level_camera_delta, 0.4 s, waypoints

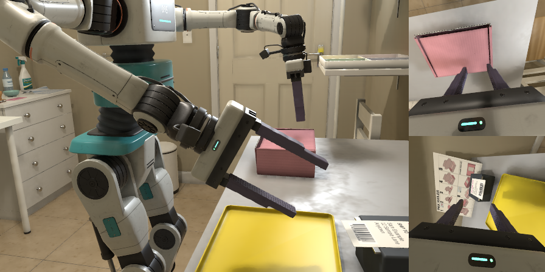R 147 227 526, 87 48 -12, -48 88 6, 82. L 281 227 1062, 13 99 -3, 26 0 97, 60. Base. Camera 361, -1 26 97, 100 4 0

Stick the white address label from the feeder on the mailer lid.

R515517463499498491500 L503500501500500500500 B500500500
